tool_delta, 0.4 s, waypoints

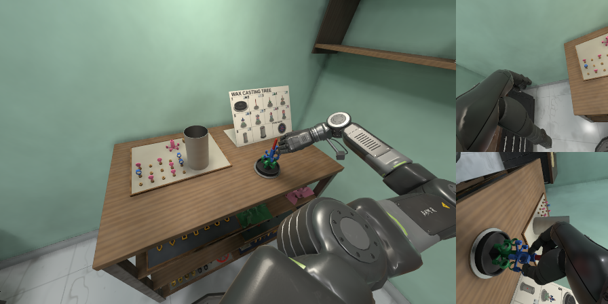R 252 402 505, -32 79 53, -87 -3 -49, 10, tips 14 29 124, 15 64 126, 7 45 65, -10 42 58, -22 41 52. L -283 21 91, 0 100 -1, 75 0 -66, 96, tips 15 12 123, 21 -106 124, 4 -106 125, -13 -107 122, -28 -104 102. Head -49 37. Camera 532, 4 64 77, 100 -6 0

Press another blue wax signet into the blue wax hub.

R498499497500500500501t501500500i500500500m499499507r500499507l501499505
